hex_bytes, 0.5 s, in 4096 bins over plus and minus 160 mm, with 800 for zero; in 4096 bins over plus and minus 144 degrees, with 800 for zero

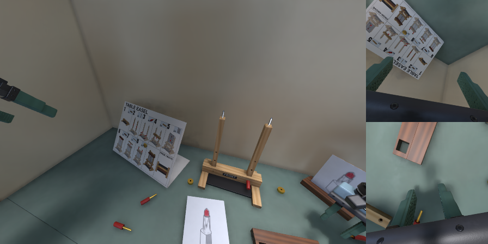R 459 466 175, -21 98 -4, -41 -5 91, 38. L -362 140 266, 14 81 57, -99 15 4, 110. Base. Camera 546, 0 52 86, 100 0 0

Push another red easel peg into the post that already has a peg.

36C52D75A7AF88195AA87800800800800800800000800800800
